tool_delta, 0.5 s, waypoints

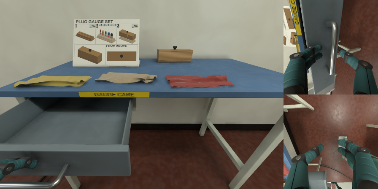R 403 58 74, 0 100 1, 0 1 -100, 36, tips 0 -27 146, 12 26 146, -12 26 147. L -242 264 114, 1 51 86, 0 86 -51, 44, tips 0 32 145, 12 -30 147, -12 -30 146. Base. Head 0 29. Camera 1043, 0 48 88, 100 0 0

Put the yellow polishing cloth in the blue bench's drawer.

R500500500500500500501t500500500i500500500m500501500 L501498500500500500499t500500500i500500500m500501500 B500500500 E500500
